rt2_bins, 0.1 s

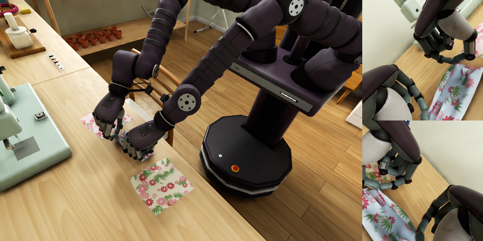R 811 -176 786, 18 7 -98, 85 49 20, 0, tips 16 30 122, 18 43 124, 7 37 67, -9 35 60, -22 35 54. L 787 -67 782, 18 -2 -98, -93 31 -18, 0, tips 16 -30 122, 18 -44 123, 7 -37 68, -9 -36 60, -22 -34 54. Camera 960 271 1335, -50 -48 -72, -75 66 7

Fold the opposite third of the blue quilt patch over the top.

0 124 128 127 129 121 127 255 128 128 128 128 128 128 128 128 128 128 128 128 128 128 128 123 128 127 129 121 128 255 128 128 128 128 128 128 128 128 128 128 128 128 128 128 128
